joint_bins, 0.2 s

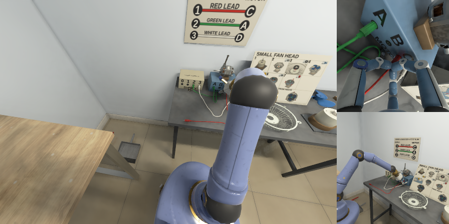R joints -3 30 -23 94 50 21 12, 701 -135 844, 68 -8 -73, 27 -90 34, 1, tips 0 -11 132, 4 2 130, -9 6 133. Torso joints 330. Base. Camera 14 164 1351, 64 11 -76, 17 -99 0

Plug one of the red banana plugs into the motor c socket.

128 125 129 132 129 126 126 0 128 128 128 128 128 128 128 128 128 128 128 128 128
